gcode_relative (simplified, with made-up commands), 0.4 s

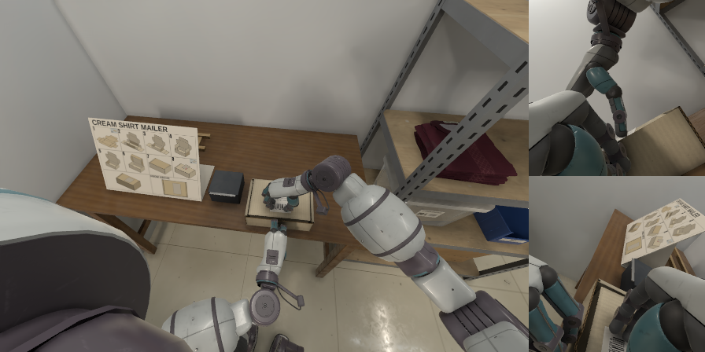R 454 90 96, 0 4 -100, -4 100 4, 32, tips 21 33 153, 30 85 154, 6 85 154. L 389 68 49, 76 13 -64, -62 -17 -77, 0, tips 21 -54 151, 32 -63 154, 6 -60 152. Base. Camera 102 24 755, 56 20 -80, 33 -94 0

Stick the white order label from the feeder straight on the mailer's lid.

T1 G91 G1 X-4.6 Y-1.1 Z-0.4 A0.0 B0.0 C0.0 S37.9
T1 M100 (thumb) 0.5 -2.2 0.1
